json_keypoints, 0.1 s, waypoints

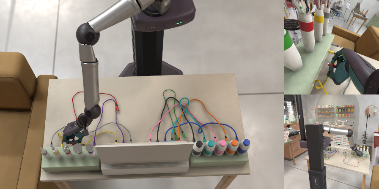R 483 -504 827, 36 -8 -93, -21 -98 0, 0, tips 18 36 105, 19 56 107, 7 45 63, -10 43 56, -22 41 51. Base. Camera 1149 -285 2581, -44 8 -90, 22 98 -1
{"arm": {"points": [440.4, -494.1, 938.8, 485.5, -493.8, 827.1, 481.3, -513.4, 827.2], "thumb": [18.0, 35.5, 105.4], "index": [19.1, 55.5, 107.4], "middle": [6.7, 44.7, 63.2], "ring": [-10.1, 43.3, 55.8], "little": [-21.6, 41.3, 51.1]}, "base": [0.0, 0.0, 0.000]}

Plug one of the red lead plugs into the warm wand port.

{"arm": {"points": [448.4, -495.9, 939.4, 493.4, -495.2, 827.7, 489.4, -514.8, 827.8], "thumb": [21.1, 51.4, 95.5], "index": [21.7, 40.8, 97.7], "middle": [6.8, 44.4, 63.6], "ring": [-10.2, 43.6, 55.5], "little": [-20.9, 41.3, 51.3]}, "base": [-0.1, 0.1, 0.000]}
